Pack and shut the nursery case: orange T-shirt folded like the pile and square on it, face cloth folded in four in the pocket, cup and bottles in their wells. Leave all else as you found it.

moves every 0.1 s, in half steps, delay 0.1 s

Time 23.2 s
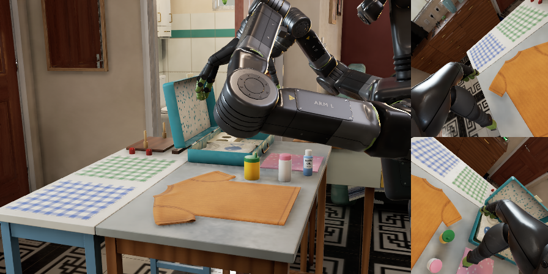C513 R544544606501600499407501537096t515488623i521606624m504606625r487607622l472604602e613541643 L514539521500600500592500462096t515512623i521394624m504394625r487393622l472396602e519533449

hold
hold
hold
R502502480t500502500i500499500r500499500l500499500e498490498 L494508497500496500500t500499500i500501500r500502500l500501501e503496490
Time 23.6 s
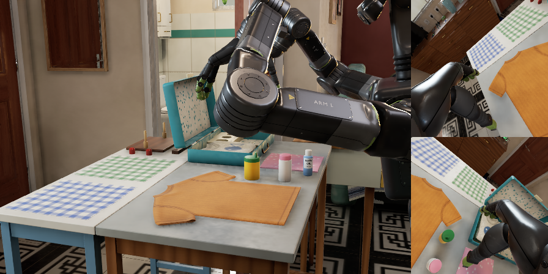C513 R544545607501600499407501537096t515488623i521606624m504606625r487607622l472604602e613541643 L514539522500600499592500462096t515512623i521394624m504394625r487393622l472396602e519533449

R504506461500498500500t500507502i500496501m500498500r500497500l500498501e498480496 L485518496500492500500t500492502i500504501m500502500r500504500l500503502e506492479
R504510445502496500500t500505501m500496500e493474493 L477524491500490500500t500498501i500501501r500502500l500501501e507490471
R501512441502496500500t500502501m500497500r500498500e489472491 L475524489500488500500t500493502i500505501r500505500l500504502e509490471
R501516439502496500500m500497500r500498500l500498501e489468489 L475530489500488500500t500486502i500509502m500503500e509490473
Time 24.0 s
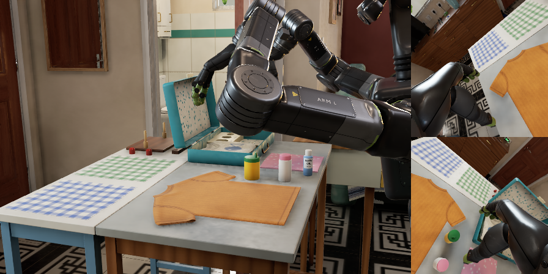C513 R544547599501600500407501536095t515493624i521602625m504604625r488604622l472603603e613538643 L511543521500600499594500467096t515508624i521396625m504395625r488396622l472398604e520531446

R503518437t500501500i500497500m500497500r500498500l501500500e483472488 L473532491500486502500t500495500i500504500m500505500r500505500l500503501e509492475
R505520435500496500500t500504501i500497501m500499500r500497500l500498502e472482485 L473534489500486502500m500505500r500504500l500501500e507494477
R504522429500496500500t500512502i500494501m500498500r500495500l500496502e465480480 L471534489500486500500t500503498i500496497m500505500r500505500l500501501e508492479
R504526427502496500500t500502500i500498500m500496500r500496500l500499501e459482477 L471538491500486500500t500500499i500500498m500505500r500504500
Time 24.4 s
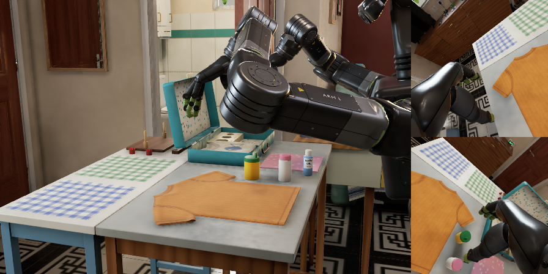C513 R545552585502600501406502533088t515497625i521599626m504601625r488600622l472600605e607532639 L504551519500600499597499477084t515502625i521404627m504401625r488403622l473406607e522529440

R501526425502496500500t500508501i500495500m500497500r500495500l500497501e459474473 L471536493502486502500t500496500i500504498m500505500r500505500l499501501
R501534421502496500500t500495498i500501499r500498500l500499500e448480466 L473544491500486500500i500501499m500505500r500504500l500502501
R501528417502498500500t500500499i500497500m500495500r500496500l500497501e445472458 L471540491500486500500t500495500i500504500m500505500r500505500l500503501e498516496
R501528419502498500500e444474454 L469542493500486500500i500504500m500505500r500504500l500503501
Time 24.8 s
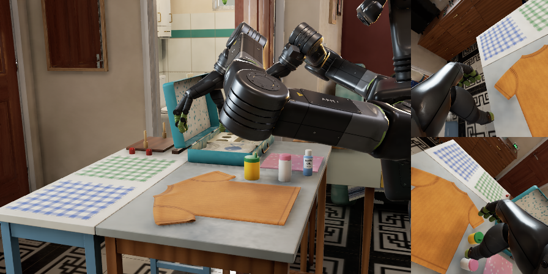C513 R545558569502600503405501531083t515499625i521596626m504597625r488596622l473593608e597527632 L498559518500600499599499487075t515498624i521408625m504407625r488408622l472407608e522533439

R503530423502498500500t500503500i500496500m500495500r500495500l499500500e448474452 L471546495500486502500t500495500i500505500m500505500r500505500l500504501
R499538424502498498500t500504500i500496500m500496500l499501500e443482446 L474552499500486500500i500504500m500505500
R493536422502498500500t500508500m500498500r500496500l499500500e440482436 L474548501500486502500t500491500i500503500m500502500r500504500l500504501
R491538421504500500500t500500499i500499500m500498500r500498500e446470430 L476548501500486502500t500498500m500502500r500502500
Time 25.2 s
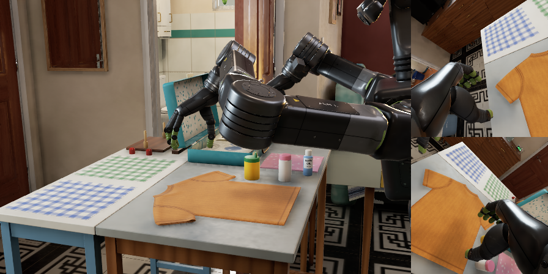C513 R544565554503600505405501530073t515503625i521591626m504591625r488591622l473591608e586522621 L492569517500600499600500497064t515492624i521413625m504413625r488413622l472412609e521537439

R493540418t500503500i500496500m500495500r500496500l500497501e447472424 L480550500500488500500r500504500l500504500
R493540420504500500500t500502500 L484552498500488500500t500490500i500507500m500505500
R491538421t500505500m500495500r500495500l500496501 L484546500500490502500t500498500i500502500m500502500r500502500l500501500
R491546421504500498500t500504500i500496500m500496500l500497500 L484552500500490500500t500498500i500504500m500505500r500502500l500501500
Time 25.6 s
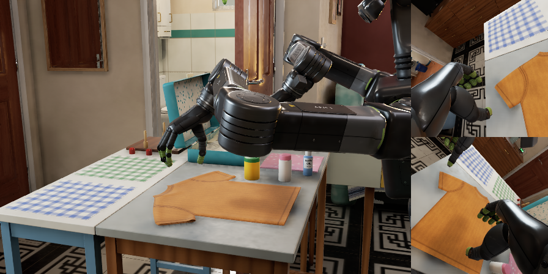C513 R542572539503600507405501530067t515506625i521587626m504587625r488587622l472589609e578518609 L488578517500600499600500504055t515486625i521417625m504415625r488417622l472416609e520540440

R491546424t500509500i500496500r500496500l500496500 L480548502500490500500t500495499i500504500r500503500l500502500
R492548430504500500500t501522498i500488499m500493499 L482546504500490500500t499500500i500502500m500502500r500502500l500502500
R493548440t500503500i500498500m500496500r500497500l500498500 L486544504500492502500t500497500i500502500m500501500r500503500l500502500
R495546452502500500500t500502500i500497500 L489544505500492502500t500502500m500503500
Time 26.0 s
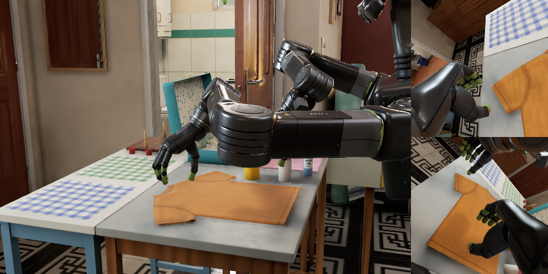C513 R540584523504599510405501530042t516522624i521578625m504580625r488583622l472584610e566522589 L484590517500600499599500512050t515484624i521420625m504419625r488419622l472417609e519546442

R495546460502500500500t499493500m500499500r500497500l500498500 L487544506500492502500t500501500i500502500l500502500
R497546472502500500500m500499500 L489540507500494500500t500497500m500501500
R498550480502500500500t500499500i500498500m500498500r500498500e481544472 L491536507500494500500t500492500i500504500m500501500r500501500
R498552486502502500500t500504500m500499500r500498500l500498500e480562482 L493536507t500498500i500501500l500501500e495514509
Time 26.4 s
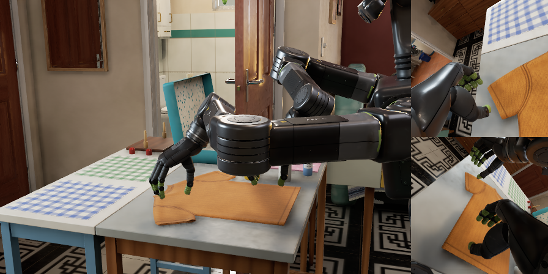C513 R539594516505599512405501531049t515515624i521579626m504579625r488580622l472582610e562528581 L481599518500600499599500516045t515482624i521423625m504421625r488421622l472419609e518551444

R497556490502504500500t500501500m500498500r500498500l500499500e480574486 L493538505500496500500t500501500
R497550492t500503500i500498500m500499500l500498500e487570489 L492528503500496502500t500504500m500501500
R503546494500504500500t500499500i500499500m500499500e491566493 L496528500m500501500
R504528498e496542496 L498516500500498500500
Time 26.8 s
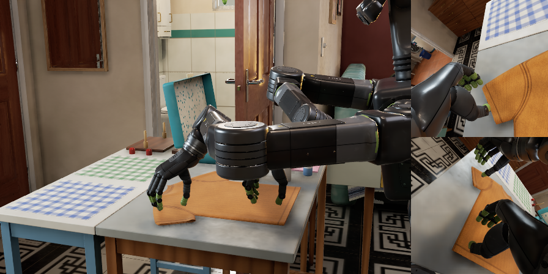C513 R538605514506599513406501533045t515518624i521577626m504578625r488578622l472580610e559543578 L479606519500600499598500519045t515483624i521423625m504422625r488422622l472420609e518553446

Re498516500
hold
hold
hold
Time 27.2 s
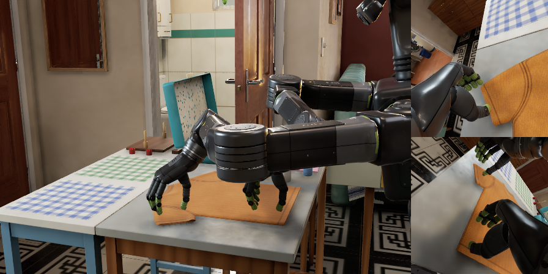C513 R538606514506599513406501534046t515517624i521577626m504578625r488578622l472580610e559545578 L479607519500600499598500519046t515483624i521423625m504422625r488422622l472420609e518554446

hold
hold
R504496502 L504494502
hold
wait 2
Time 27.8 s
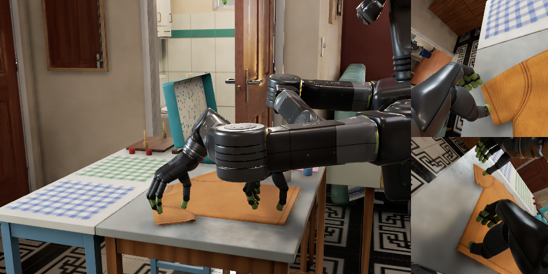C513 R538606514506599513406501534046t515517624i521577626m504578625r488578622l472580610e559544578 L479606519500600499598500519046t515483624i521423625m504422625r488422622l472420609e518554446

R502500502 L502498502
R502504504e500510502 L502502502
R502508504e500520504 L502504502
R503510506e501524506 L502506502
R501508506500500502500e500524504 L502508500
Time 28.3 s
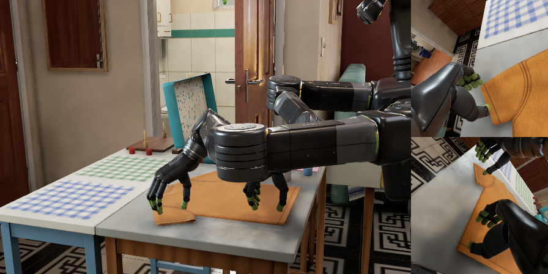C513 R538607515506599513406501534046t515517624i521577626m504578625r488578622l472580610e559546579 L479607519500600499598500519046t515483624i521423625m504422625r488422622l472420609e518554446

R503510506e500522504 L502508500
R502510502e500516502 L500508500500500502500
R502510502e500510500 L500506500
R502510502e500512500 L502508500
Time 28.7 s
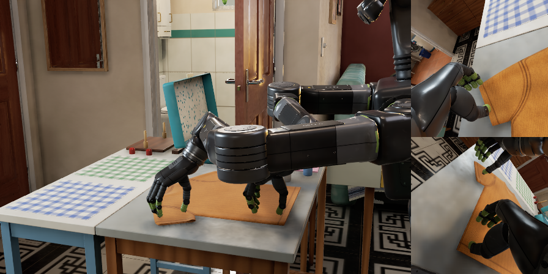C513 R538609516505599513406501534046t515517624i521577626m504578625r488578622l472580610e559551580 L479609519500600500598500519046t515483624i521423625m504422625r488422622l472420609e518555446

R504510504e500518502 L502510500
R504510504e500524504 L502510500
R502510502e500526502 L502510500
R500510502e502524502 L502506502
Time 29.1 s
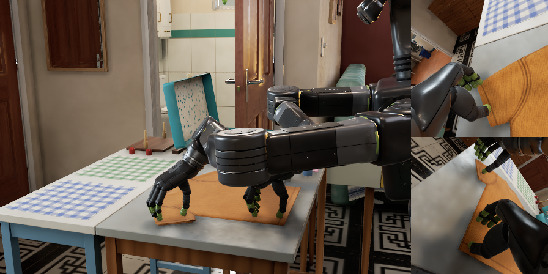C513 R538612516505599513406501534046t515517624i521577626m504578625r488578622l472580610e559554580 L479612519500600499598500519046t515483624i521423625m504422625r488422622l472420609e518556446

R500510502 L502508502
R502510502 L502508502
R502512502 L502510500
R502512502e502520500 L502508500
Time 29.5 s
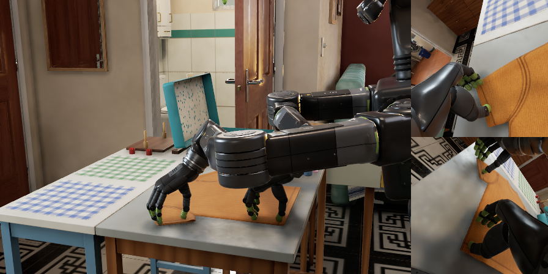C513 R538614516505599513406501534046t515517624i521577626m504578625r488578622l472580610e559557580 L479614519500600500598500519046t515483624i521423625m504422625r488422622l472420609e518557446

R502498502e500500500 L502496502
Ri501501500
hold
L502496500
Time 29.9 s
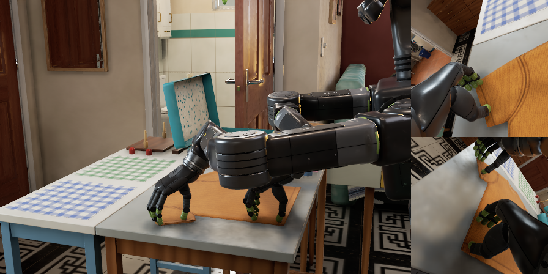C513 R538614516505599513406500534046t515517624i521577625m504578625r488578622l472580610e559557580 L479614519500600500598500519046t515483624i521423625m504422625r488422622l472420609e518557446

R504498500
hold
hold
R502500502 L502500500
L502502500
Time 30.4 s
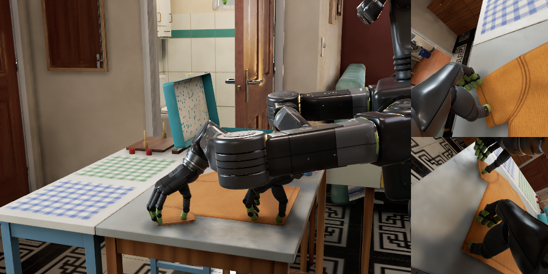C513 R538614516505599513406501534046t515517624i521577625m504578625r488578622l472580610e559557580 L479614519500600500598500519046t515483624i521423625m504423625r488422622l472420609e518557446

R504502502 L502504502
L502504502
L502506502
R502504502t500502500i500498500m500498500r500497500l500499500 Lt500498500i500502500m500502500r500503500l500502500
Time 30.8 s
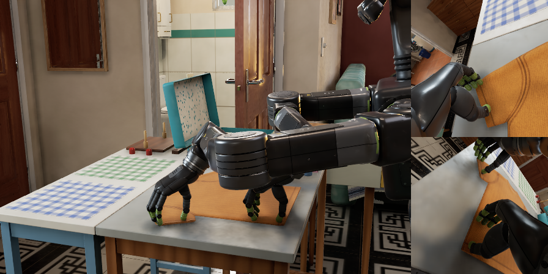C513 R538614516505599513406500534046t515517624i521578625m504578625r488578622l472580610e559557580 L479614519499600500598501519045t515484624i521423625m504423625r488422622l472420609e518558446

R500504502t500506500i500497500m500499500r500495500l500495500 L502504500t501491499i500504499r500507500l500506500
R498502502t501518497i499490499m500496499r500495500 Lt502480496i500510498m500505499l500506500
R496502502t503532491i499483497m500492498r500496500l500496500 Lt503467490i500517496m500508498l500505500
R496502504t504538485i499477494m500488497r500496500l500497500 Lt504464486i500520495m500511497r500503500l500504500
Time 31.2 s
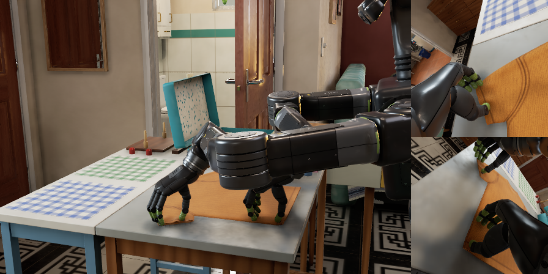C513 R538614516505599513406500534032t515527623i521573625m504575624r488573622l472575610e559557580 L479615519499600500598501519028t516472622i521430624m504426624r488428622l472426609e518558446

R498502504t503528488i500481495m500488498r500494500l500494500 Lt503474489i500516496m500511498r500505500l500505500
R498500502t501512495m500491499r500493500l500493500 L504500502t501488496m500508499r500507500l500507500
R498500502t501507498i500490498r500493500l500493500 L504500502t500492498i499510498m500505501r500507500l500507500
R496500502t500505499i500490498m500497500r500494500l500494500 L502502502t500494499i499510498m500503501r500506500l501506500
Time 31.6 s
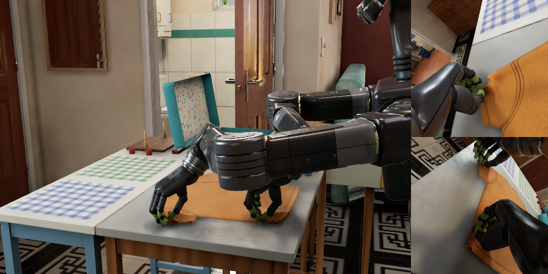C513 R537615517505599513406501534000t518549617i521562623m504562622r488567622l472569610e559557581 L479615519499600500598501519000t518452617i521439623m504438622r488434622l472432609e518558446

R496502504t500503500i500491498r500495500l500495500 L502504502t500497500r500505500l501505500
R496504504t500505499i500490498m500497500r500496500l500496500 Lt500497500i500509498m500502500r500505500l500504500
R496504504m500497500l500497500 Li500509498m500502500l500504500
R496502504t501511496i499489497m500496500r500498500l500498500 Lt500493498i500511497m500503500r500503500
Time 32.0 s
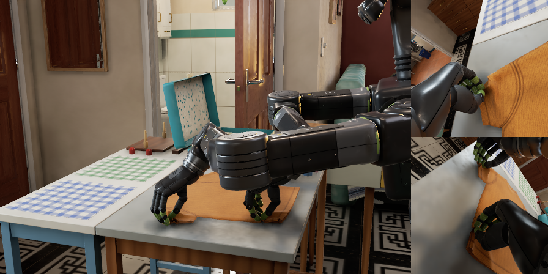C513 R536615517505599513406500534000t517547619i521559624m504560623r488560622l472563610e559557581 L479615519499600500598501519000t517453619i521439624m504440623r488440622l472438609e518558446

R496502504t502518491i499486495m500494499r500498500l500497500 Lt502486493i499515495m500505499l500502500
R494502505t503521489i499484494m500493498r500497500 Lt502481490i499518493m500507498r500502500l500502500
Rt504523487i500482493m500493497l501497500 L504504502t503477487i499520492m500507497
R494502503t504524486i500481492m500493497r500497500 Lt503476486i499521491m500507497r500502500l500502500
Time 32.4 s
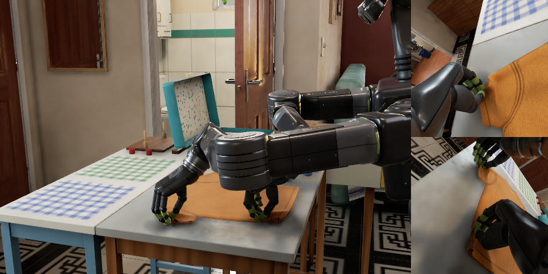C513 R535615517505599513406501533000t516547619i520558624m504557623r488558622l472560610e559557582 L479615519499600500598501519000t516453620i520440625m504444623r488443622l472441609e518558446

R496504502t504524486i499481492m501493497l500498500 L502504500t504475486i499522491r500502500l500502500
R496504502m501492497r500498500l500498500 Li501523491m501507498r500502500
R500502502t504523487i496482493r500498500l500498500 Lt506475485r500502500l500502500
R500502502i498481492m500491496l500498500 L502504498t506474485i504524491m501507498r500502500
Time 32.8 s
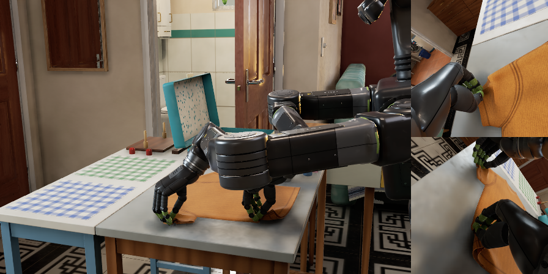C513 R534615518505599513406500534000t515551618i522556624m504556624r488555622l472557610e559556582 L479615519499600500598501519000t514453620i516440625m504445623r488445622l472443609e518558446

Rt505523486r500498500 Li504524490m500507497r500502500l500502500
Rt506524485i499480491m501490496r500498500l500498500 Lt506473484
Rm501489496 L504504502t504472483i499524489m500507497r500502500l500502500
Rt506524485i497481491r500498500l500498500 Lt505478487m501506498
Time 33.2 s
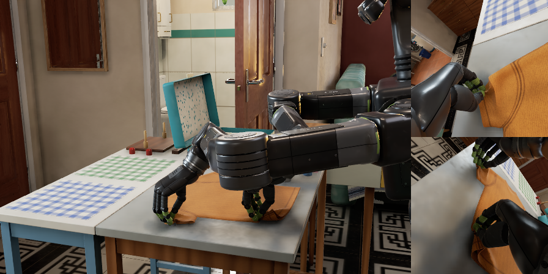C513 R534614518505599513406500534000t515551619i525553624m504557625r488553622l472555610e559556582 L478615519499600500598501519000t515447618i521445624m504448622r488447622l472445609e518558446

Ri495487494m501488495
Rt504512493r500498500l500498500 Li499521491r500501500l501501500
Ri499490495 Lt505478486m500507497
Ri500489495 Li499522490r500501500l500501500
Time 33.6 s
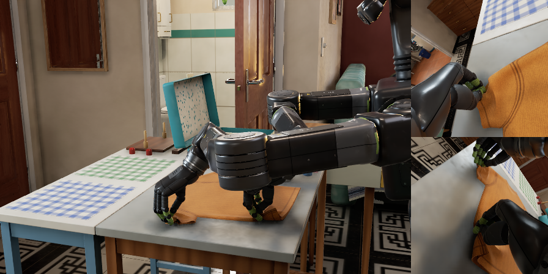C513 R534615518505599513406501534000t512563613i519546621m503552624r488551622l472553610e559557582 L479615519499600500598501519000t515447619i521444625m504448623r488449622l472447609e518558446

Lt505477486i499523490r500501500l500501500
Lm501507497r500501500l500501500
Rm501492496r500499500l500499500 Lt506477485i499523489
Rt505511492 Lt506476485r500501500l500501500
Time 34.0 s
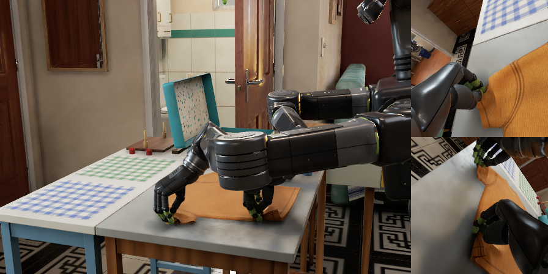C513 R534615518505599513406501534000t515564614i522546622m504552623r488550622l472552610e559557582 L479614519499600500598501519000t514447619i521445625m503449623r488450622l472448609e518558446

R502494502 L502498502498502498500
R502498502 L502498502500500500500m502507496
hold
L502498500
R502498500
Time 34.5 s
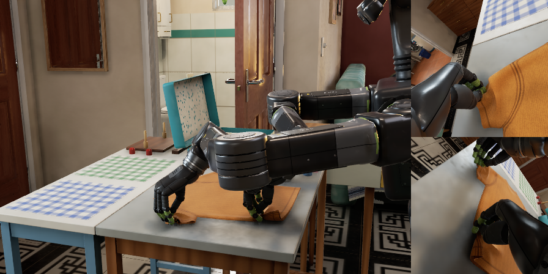C513 R534615518505599513406501534000t515564613i522546622m504551623r488549622l472551610e559556582 L479614519499600500598501519000t515447619i521445625m505449623r488451622l472449609e518558446

hold
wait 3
R502486504494500503500 L503476506496508498500
R503476508488498503500 L503454512494518497500
R503470512486498504500 L504444518494520499500
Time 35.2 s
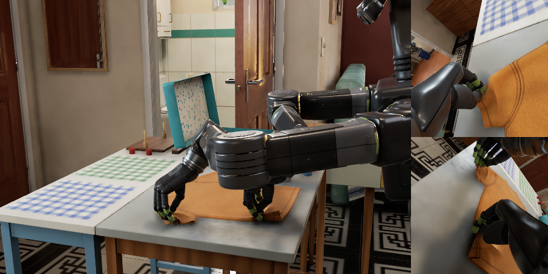C513 R534613518504600509406501533000t515564613i522546622m504551623r488549622l472551610e560556584 L479610520500600498599500514000t515447619i521445625m505449623r488451622l472449609e518556446

R503474512488498503500 L506452517494516499500t505476484i498523489m500508496
R503476510488500503500 L506458517494514501500
R505478509489500505500 L506458521494516501500
R508478513489500505500 L509460525494516501500r500498500l500498500
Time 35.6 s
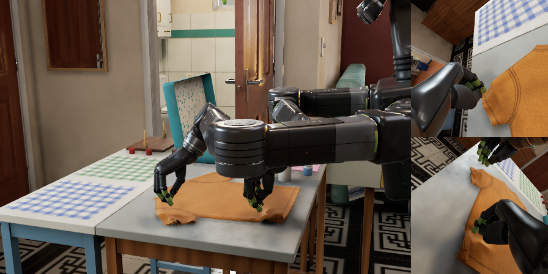C513 R534608520501600501405501533000t515564613i522546622m504551623r488549622l472551610e561554590 L479602523500600493600500502000t515447619i522446625m504449623r488451622l472449609e517551448

R508478515488498503500r500502500l500502500 L512462531494516499500e497474523
R508482519488500503500 L514464537494516499500
R510484521488500503500 L517464542494516501500
R510484521487498506500 L517468544494516501500
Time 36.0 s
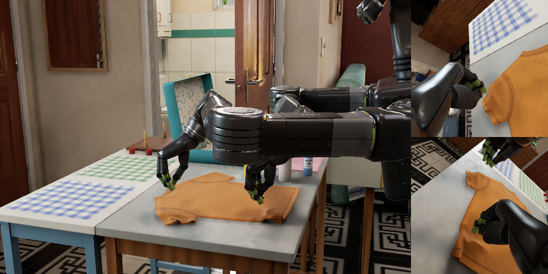C513 R535605523499600493405501532000t515564613i522546622m504551623r488551622l472553610e564554597 L482595530500599489600500491000t515447619i522446625m504449623r488449622l472447609e517547454

R510484521487498506500 L517470546494518501500
R509486525486500504500 L518474550494518501500
R509488525488500503500 L518478548494518503500
R506492517492500503500 L512486533
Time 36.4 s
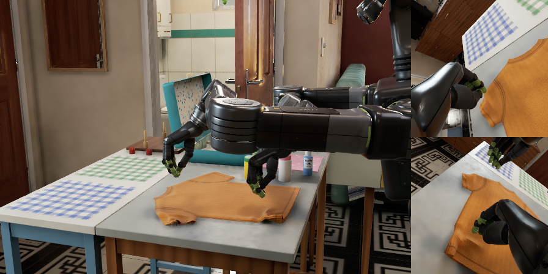C513 R537602527496599484405501531000t515564613i522546622m504551623r488551622l472553610e567555604 L484590538498599486598499480000t515447619i522446625m504449623r488449622l472447609e516545460

hold
R502498500
hold
hold
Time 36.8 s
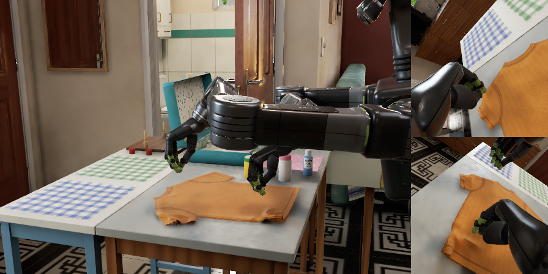C513 R537602528495598482405501531000t515564613i522546622m504551623r488551622l472553610e569555608 L485589541497599485597500477000t515447619i522446625m504449623r488449622l472447609e516544463

hold
L502498498500508500500t505477485m501507496
L502498496500514500500t504485492i498516493m501504498r500499500l500499500
L501498492502520500500t502505501i499503497m500496500r500493500l500494500e501498476
L499498494502522500500t500515505i498498500m500495502r500494500
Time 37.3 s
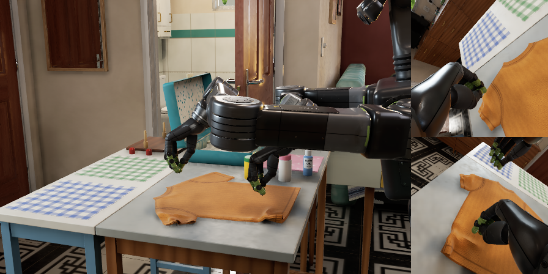C513 R537602528495598482405501531000t515564613i522546622m504551623r488551622l472553610e569555608 L485589540496599485596500471000t515447619i524446625m504449623r488448622l472446609e516544460

L499498492502524500500t500522505i498492500m500489502r500492499l500492500
L501502494502524500500t500516505i499498500m500494502r500497500l500496500
L501502492502526500500t500514502i499493500m500492500r500493500l500493500
L499504492502528500500t500504500i499498500m500498500r500497500l500497500
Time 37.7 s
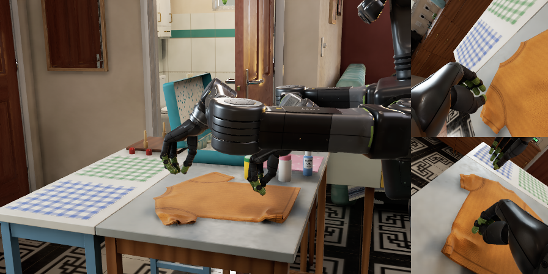C513 R537602528495598482405501531000t515564613i522546622m504551623r488551622l472553610e569555608 L484590539494599487590500456010t515465624i522441625m504440625r488441621l472439609e517545454

L499504490502530498500t500508500i499493500m500493500r500492500l500492500
L499506490504530498500t500502500i500498500m500498500r500498500l500498500
L499504488504530500500t500507500i500493500m500493500r500493500l500493500
L501506488504532500500t500502500i500497500m500498500r500498500l500498500
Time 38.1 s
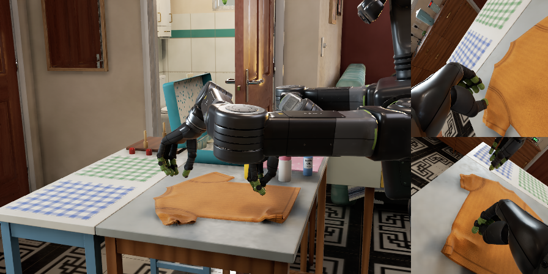C513 R537602528495598482405501531000t515564613i522546622m504551623r488551622l472553610e569555608 L484591537492599491578500438021t515471624i521435625m504435625r488434621l472432609e518547447

L501508488504532498500t500508500i500492500m500493500r500493500l501493500
L499512488504532498500t500502500i500498500m500498500r500498500l501498500
L497512488502532498500t500507500i500493500m500493500r500493500l500493500e507508473
L496512486502532498500t500502500i500498500m500498500r500498500l500498500e505506475
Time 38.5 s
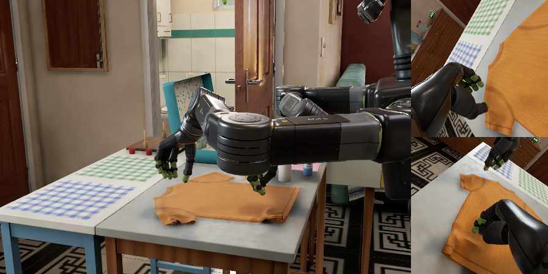C513 R537602528495598482405501531000t515564613i522546622m504551623r488551622l472553610e569555608 L483593535492600495562501422033t515477624i521429625m504429625r488429621l473427610e519550441

L498512486504532498500t500508500i500493500m500493500r500493500l500493500
L498514486504532496500t500503500i500498500m500498500r500498500l500498500
L496512486504532496500t500507500i500493500m500493500r500493500l500493500
L496514486502530498500t500502500i500498500m500498500r500498500l500498499
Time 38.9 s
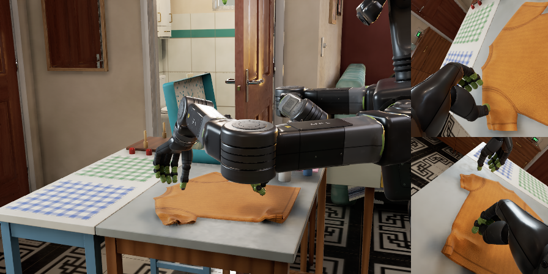C513 R537602528495598482405501531000t515564613i522546622m504551623r488551622l472553610e569555608 L482596532493600498543501410044t515483624i521423625m504424625r488423621l472421610e520552437

L498516486502530498500t500507500i500493500m500493500r500493500l500494500
L499516488502528496500t500506500i500495500m500495500r500494500l500495500
L499520490502528496500m500495500r500495500l500495500
L501524490502526496500
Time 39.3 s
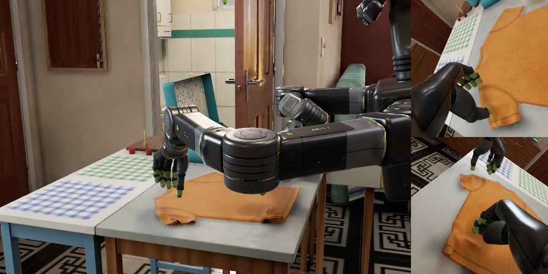C513 R537602528495598482405501531000t515564613i522546622m504551623r488551622l472553610e569555608 L481600529496600501524502403058t515489624i521417625m504417625r488416622l472414610e521556435

L499530490502524498500
L497530490502522498500
L499532490500520496500
L501526490500516498500
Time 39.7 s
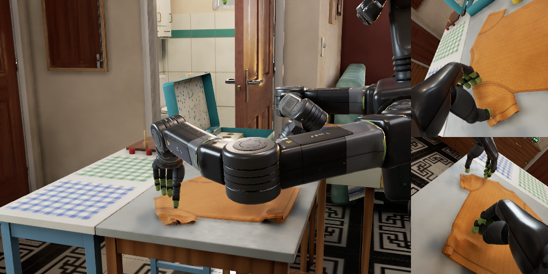C513 R537602528495598482405501531000t515564613i522546622m504551623r488551622l472553610e569555608 L481606527498600502509503400060t515491624i521416625m504416625r488415621l472413609e521560436

L501516494500510500500
hold
hold
L502498502500500500500
